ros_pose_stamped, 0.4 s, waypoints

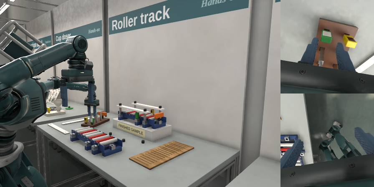R 358 -360 340, 0 0 -100, -73 -68 0, 110. L 395 450 98, -1 0 -100, -80 59 1, 38. Base. Camera 415 -1147 468, 22 97 -13, 97 -22 1
right_pose: {position: {x: 0.3585, y: -0.3603, z: 0.3402}, orientation: {x: 0.917, y: -0.398, z: 0.000, w: 0.000}}
right_gripper: {position: 0.1100}
left_pose: {position: {x: 0.3954, y: 0.4497, z: 0.0976}, orientation: {x: 0.451, y: -0.893, z: -0.003, w: 0.006}}
left_gripper: {position: 0.0382}
base: {forward: 0.0000, left: 0.0000, turn_left: 0.000}

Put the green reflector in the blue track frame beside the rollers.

left_pose: {position: {x: 0.3963, y: 0.4464, z: 0.0631}, orientation: {x: 0.451, y: -0.893, z: 0.000, w: -0.001}}
base: {forward: 0.0001, left: -0.0002, turn_left: 0.000}
